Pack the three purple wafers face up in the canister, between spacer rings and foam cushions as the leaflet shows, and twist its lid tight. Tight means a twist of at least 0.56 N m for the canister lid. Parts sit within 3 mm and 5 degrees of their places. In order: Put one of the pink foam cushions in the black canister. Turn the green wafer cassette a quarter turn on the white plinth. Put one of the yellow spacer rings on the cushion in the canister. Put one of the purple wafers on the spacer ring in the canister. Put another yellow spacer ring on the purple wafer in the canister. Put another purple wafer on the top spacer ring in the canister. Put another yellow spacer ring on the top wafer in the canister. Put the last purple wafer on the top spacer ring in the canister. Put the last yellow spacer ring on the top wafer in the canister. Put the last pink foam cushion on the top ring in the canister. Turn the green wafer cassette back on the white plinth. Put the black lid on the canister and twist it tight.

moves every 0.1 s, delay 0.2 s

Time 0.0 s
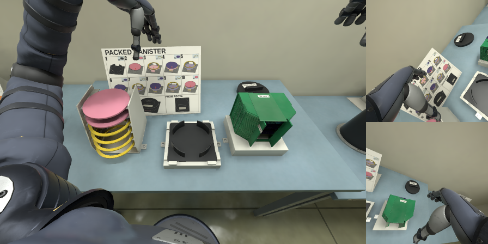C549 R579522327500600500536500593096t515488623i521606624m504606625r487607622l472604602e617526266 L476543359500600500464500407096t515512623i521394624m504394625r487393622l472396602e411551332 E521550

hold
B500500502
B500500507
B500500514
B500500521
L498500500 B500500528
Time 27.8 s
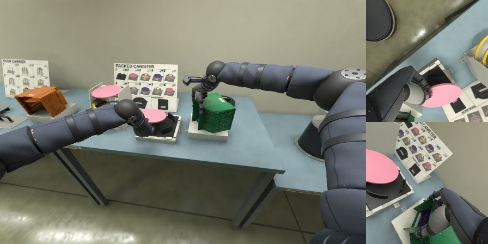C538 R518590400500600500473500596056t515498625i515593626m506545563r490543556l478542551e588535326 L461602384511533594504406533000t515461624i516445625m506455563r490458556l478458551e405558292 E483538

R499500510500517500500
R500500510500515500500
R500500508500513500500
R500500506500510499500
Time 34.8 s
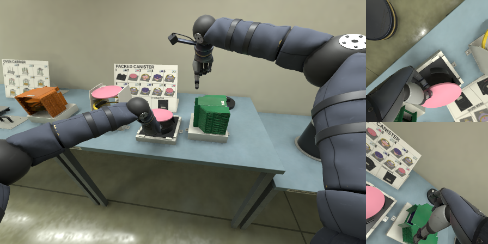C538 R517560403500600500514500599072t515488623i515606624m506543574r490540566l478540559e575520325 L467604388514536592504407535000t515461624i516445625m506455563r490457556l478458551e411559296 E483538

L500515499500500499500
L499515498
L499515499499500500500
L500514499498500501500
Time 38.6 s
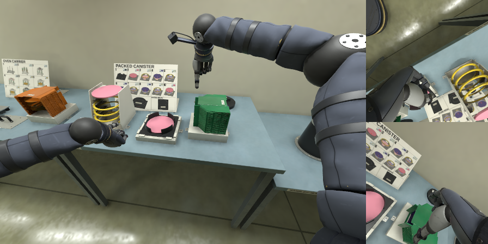C538 R517559403500600500514500599072t515488623i515606624m506543574r490540566l478540559e575520325 L431598368497518598499402518011t515471626i516433627m506457579r490460566l479461560e381559271 E483538

Lt500524496i506478496m502452520
Li505488497m502468504
Lm501485499
hold
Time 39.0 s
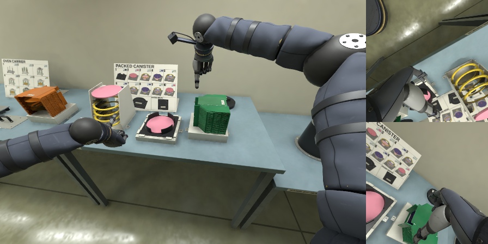C538 R517559403500600500514500599072t515488623i515606624m506543574r490540566l478540559e575520325 L431598368497518598499402518094t515510624i521398625m506404626r490460566l479461560e381559271 E483538

Lm500497500
hold
Ri501500500m500500503
Ri503500500m499502517
Ri506500501m499521540
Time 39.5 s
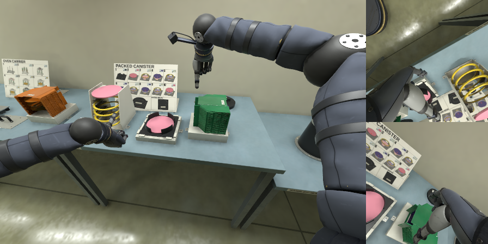C538 R517559403500600500514500599072t515488623i515606624m506543574r490540566l478540559e575520325 L431598368497518598499402518096t515512623i523394624m506393625r490460566l479461560e381559271 E483538

Ri507501501m500545545
Rm501554532
Rm501538513
Rm501522501
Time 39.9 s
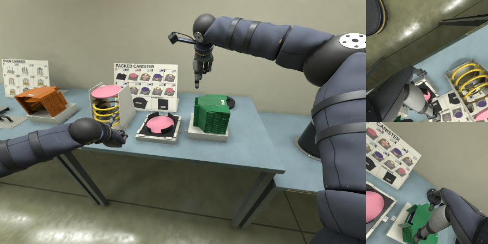C538 R517559403500600500514500599087t515488623i522606624m505573620r490540566l478540559e575520325 L431598368497518598499402518096t515512623i523394624m506393625r490460566l479461560e381559271 E483538

Rm500511499
hold
Rm500503500
R499500502502498500500
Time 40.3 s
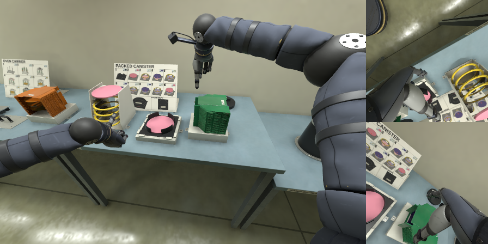C538 R517559403500600500514500599096t515488623i523605625m506605625r490540566l478540559e575520325 L431598368497518598499402518096t515512623i523394624m506393625r490460566l479461560e381559271 E483538

R497500505504495500500
R495501507505491499500
R494501510507488498500
R492500512510485498500
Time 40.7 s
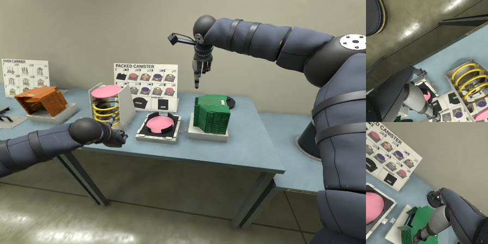C538 R517559404500600504509496600096t515488623i523605625m506607625r490540566l478540559e575520325 L431598368497518598499402518096t515512623i523394624m506393625r490460566l479461560e381559271 E483538

R490499513513482497500
R488497514515479496500
R486495514517476495500e513515503
R485492513520475494500e515517503
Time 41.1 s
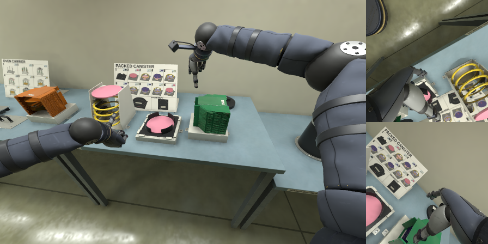C538 R513559410502598520484481597096t515488623i523605625m506607625r490540566l478540559e578523325 L431598368497518598499402518096t515512623i523394624m506393625r490460566l479461560e381559271 E483538

R485490511524474493500e516517501
R486486509527473492500e516518499
R488482506531472490500e517519498
R492478504535473488500e519520497
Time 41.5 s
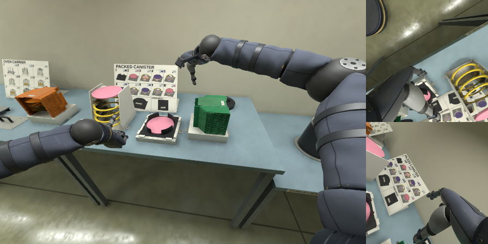C538 R506556417499587550447457573096t515488623i523605625m506607625r490540566l478540559e583530326 L431599368497518598499402518096t515512623i523394624m506393625r490460566l479461560e381559271 E483538

R498475502538476486500e521522496
R507473500541479484500e522523495
R517473497545481481500e526524491
R527476495547485479500
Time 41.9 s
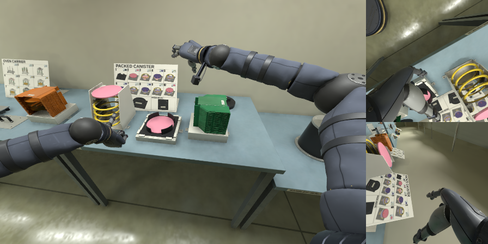C538 R503544420487551585418446520096t515488623i523605625m506607625r490540566l478540559e591538325 L431598368497518598499402518096t515512623i523394624m506393625r490460566l479461560e381559271 E483538

R534482493546489477500
R538490491544492474500
R540497489542494472500e524516483
R541506487539495470500e523516482
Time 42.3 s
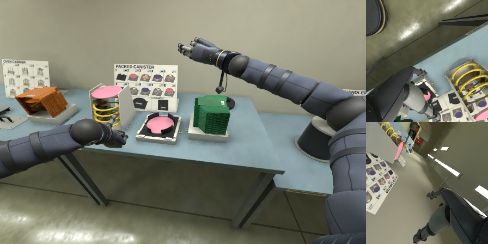C538 R514533417475494597406480474096t515488623i523605625m506607625r490540566l478540559e602549321 L431599368497518598499402518096t515512623i523394624m506393625r490460566l479461560e380559271 E483538

R542515486535495468500e522514481
R542522486532495467500e521511480
R541527485528495466500e520508480
R541531485524495467500e518507479 Le500501499
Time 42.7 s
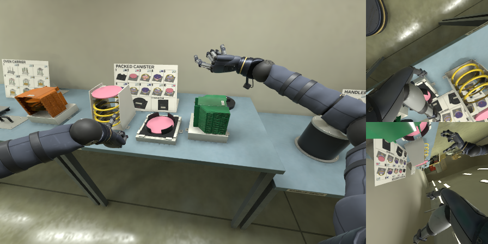C538 R531535411455459579413540471096t515488623i523605625m506607625r490540566l478540559e612555312 L431599368497518598499402518096t515512623i523394624m506393625r490460566l479461560e381559271 E483538

R542534485521495468500e516506480 Le501501500
R541535486517495469500e514503481
R540533486513495470500e512502483 Le500501499
R538530487509495473500
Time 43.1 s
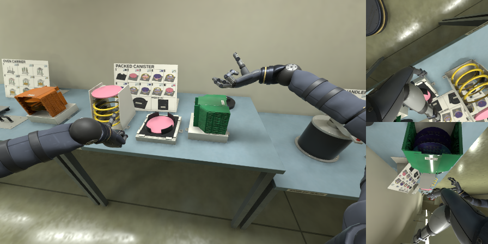C538 R548549403429462559446583488096t515488623i523605625m506607625r490540566l478540559e620558303 L431598368497518598499402518096t515512623i523394624m506393625r490460566l479461560e381559271 E483538

R536527488507495476500
R532523489505496480500
R527519490503497484500
R522514492502497487500
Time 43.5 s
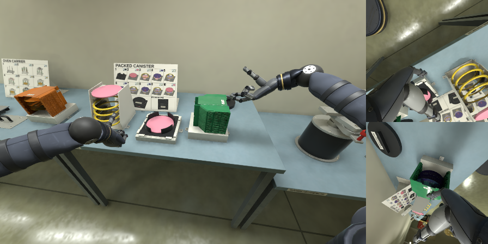C538 R563562397414486550482598498096t515488623i523605625m506607625r490540566l478540559e624557296 L431597368497518598499402518096t515512623i523394624m506393625r490460566l479461560e380559271 E483538

R515509494501498491500 L500500500
R508505497500499495500
R502502499
R500500500500500499500
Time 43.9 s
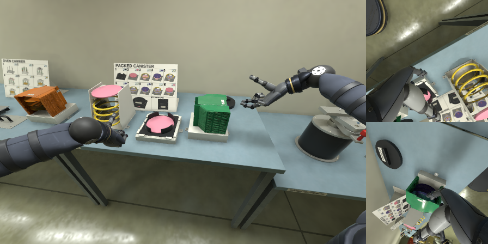C538 R572568394411499546499600500096t515488623i523605625m506607625r490540566l478540559e627557293 L431597368497518598499402518096t515512623i523394624m506393625r490460566l479461560e380559271 E483538

hold
hold
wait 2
R499509501500498500500t500513502i500491501m500491500 L495504504500499500500t500487501i500508501m500509500
R498519503500495500500t500516502i500488501m500488500 L489509507501498500500t500484501i500512501m500512500
